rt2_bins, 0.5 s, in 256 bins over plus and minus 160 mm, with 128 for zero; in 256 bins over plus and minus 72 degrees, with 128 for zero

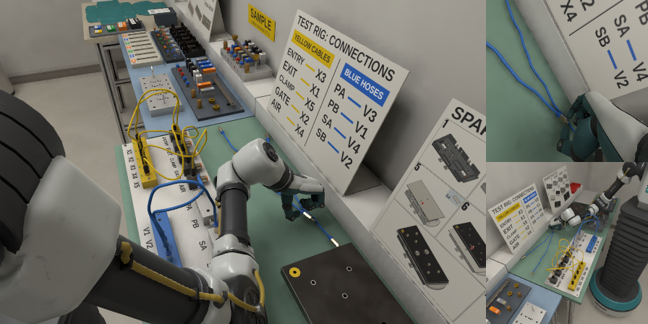R 375 -523 873, -26 -19 -95, 55 -84 2, 9, tips 18 30 106, 18 64 108, 6 43 74, -10 40 66, -22 39 59. Base. Camera -151 -354 1480, 77 -4 -64, -5 -100 0

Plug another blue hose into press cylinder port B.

0 129 132 138 126 131 132 229 128 128 128 128 128 128 128 128 128 128 128 128 128 128 128 128 128 128
